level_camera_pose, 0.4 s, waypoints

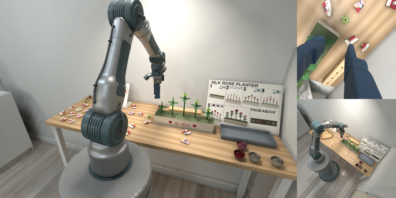R 46 408 986, -1 99 17, -7 -17 98, 44. Base. Camera 600, -1 41 91, 100 2 0
R511602497499599517493483598044 B500500500

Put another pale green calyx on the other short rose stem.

R500639503506598516535483592044
